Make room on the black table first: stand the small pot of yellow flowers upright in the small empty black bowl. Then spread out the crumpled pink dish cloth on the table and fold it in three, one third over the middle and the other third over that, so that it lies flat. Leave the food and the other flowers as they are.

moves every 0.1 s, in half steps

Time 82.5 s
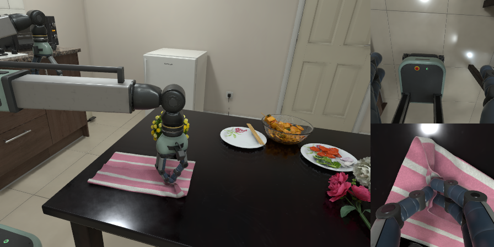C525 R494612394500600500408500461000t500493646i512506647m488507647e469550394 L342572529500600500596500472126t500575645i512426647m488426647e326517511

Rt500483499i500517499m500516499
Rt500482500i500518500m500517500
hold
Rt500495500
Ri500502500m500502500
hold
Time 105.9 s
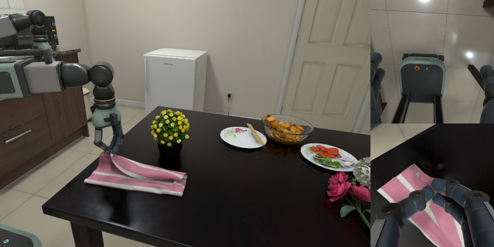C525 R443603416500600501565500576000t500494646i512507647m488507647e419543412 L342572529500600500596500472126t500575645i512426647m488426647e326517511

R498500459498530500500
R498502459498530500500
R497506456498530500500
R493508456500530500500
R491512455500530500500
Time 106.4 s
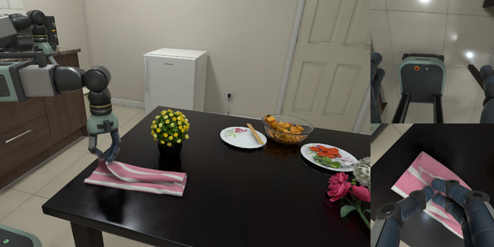C525 R443605406500600500580500560000t500494646i512507647m488507647e418544405 L342572529500600500596500472126t500575645i512426647m488426647e326517511

R489514457500528500500
R488514459498528500500
R489512465498524500500
R489508473498518500500
R493504484500510500500
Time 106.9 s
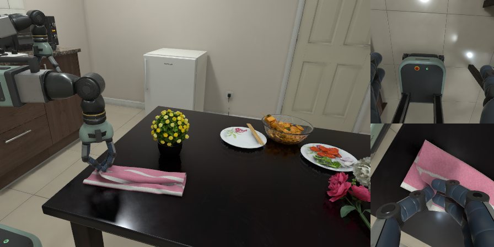C525 R441608399500600500589500545000t500494646i512507647m488507647e416547398 L342572529500600500596500472126t500575645i512426647m488426647e326517511

hold
hold
hold
R494504499
R490510498
R488514498500502498500
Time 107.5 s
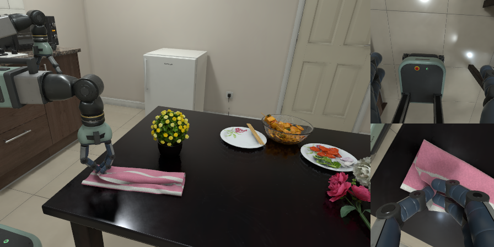C525 R440609398500600500590500544000t500494646i512507647m488507647e415548397 L342572529500600500596500472126t500575645i512426647m488426647e326517511

R488514498t500509496
Rt500503498i500499499m500498498
Rt500490500i500509500m500509500
Rt500482500i500516500m500516500
Rt500481500i500516500m500516500
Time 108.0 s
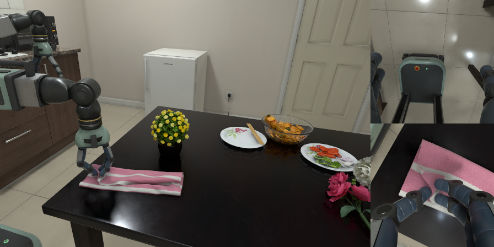C525 R439611397501600500590499543010t500486645i512514646m488513647e413549397 L342572529500600500596500472126t500575645i512426647m488426647e326517511

Rt500488500
Ri500505500
Rt500499500
hold
hold
R501498504497496505500
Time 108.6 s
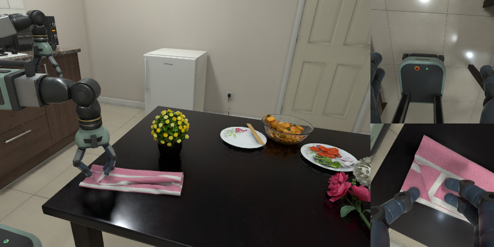C525 R439611397501600500590499543032t500475645i512524646m488524647e413549397 L342572529500600500596500472126t500575645i512426647m488426647e326517511

R502498509494494511500
R503498513493490515500
R503498513490490516500
R503496515490488518500
R503498515490488518500
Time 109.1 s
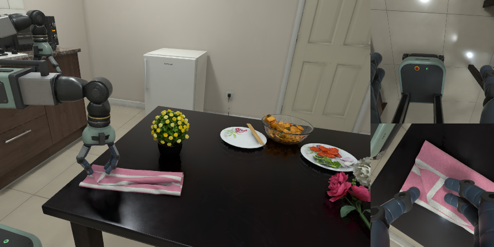C525 R439611400490599494586512549032t500475645i512524646m488524647e420549401 L342572529500600500596500472126t500575645i512426647m488426647e326517511

R494506507493490513500
R484512497496494507500
R469512481
R459506471
R452500466
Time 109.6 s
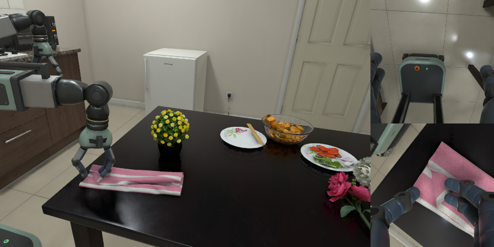C525 R434613397485598491584517552032t500475645i512524646m488524647e419551402 L342572529500600500596500472126t500575645i512426647m488426647e326517511

R448498465
R448498463
R450498465
R459502471
R470506479
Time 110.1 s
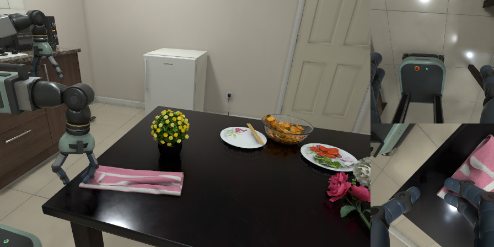C525 R424613390485599491584517552032t500475645i512524646m488524647e409551396 L342572529500600500596500472126t500575645i512426647m488426647e326517511

R482506488
R493500494
R500486498
R506472499
R508460500
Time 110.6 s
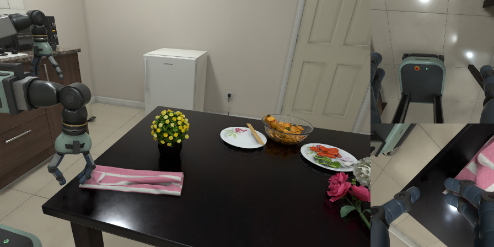C525 R424611389485599491584517552032t500475645i512524646m488524647e407551394 L342572529500600500596500472126t500575645i512426647m488426647e326517511

R510454500
R510456500
R506464499
R504476499
hold
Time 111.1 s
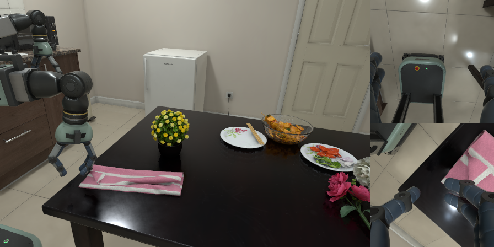C525 R425604389485598491584517552032t500475645i512524646m488524647e409545394 L342572529500600500596500472126t500575645i512426647m488426647e326517511

hold
hold
R514500513500500498500
R529502528503500495500t500504499i500497499m500497499
R550504547506498489500t500505500i500496500m500495500
R564506558509498486500i500496500
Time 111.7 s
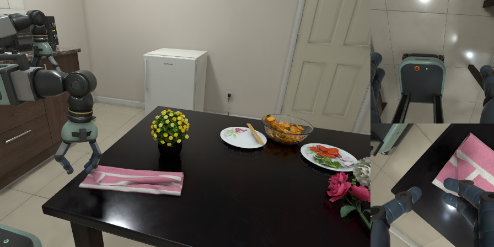C525 R430604392488599492584515552027t500478645i512522646m488522646e412545396 L342572529500600500596500472126t500575645i512426647m488426647e326517511

R574506566510498484500t500504501i500496501m500496501
R576508567511498484500t500504500i500496500m500495500
R564514558509498486500t500505500i500495500m500495500
R546520542508498489500t500501500i500499500m500499500
R527528526504500493500t500504499i500497499m500497499
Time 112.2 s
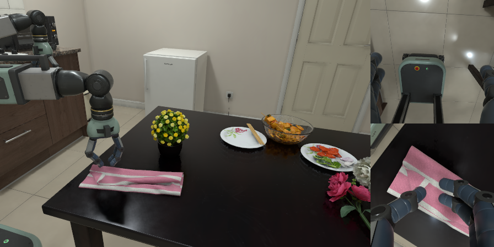C525 R444607405498600499584503554016t500483645i512517646m488516647e421546403 L342572529500600500596500472126t500575645i512426647m488426647e326517511

R515532515t500501500i500497500m500498500
R507536507t500503499i500498499m500497499
R502536502t500505498i500496499m500496499
R500526502t500500501i500499500m500500501
Rt500498501i500500501m500501501
